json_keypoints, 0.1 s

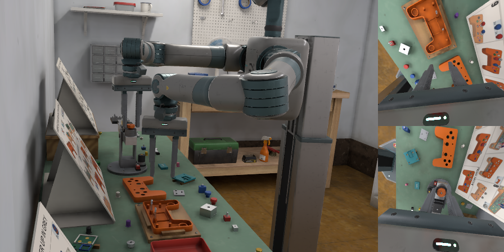R 563 134 187, 0 0 -100, 96 28 -1, 34. L 452 376 98, 0 0 -100, 100 -5 0, 49. Base. Camera 478 1505 503, -8 -97 -22, -100 7 6
{"right": {"points": [564.0, 134.6, 307.2, 537.5, 126.7, 187.3, 589.3, 142.1, 187.0]}, "left": {"points": [451.3, 376.1, 218.4, 486.0, 374.4, 98.5, 417.2, 377.6, 98.4]}, "base": [0.0, 0.0, 0.000]}

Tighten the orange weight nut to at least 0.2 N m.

{"right": {"points": [563.2, 134.9, 307.2, 546.9, 113.1, 187.2, 579.4, 156.2, 187.1]}, "left": {"points": [451.3, 376.2, 218.4, 486.0, 374.5, 98.5, 417.2, 377.6, 98.4]}, "base": [0.0, -0.1, 0.000]}
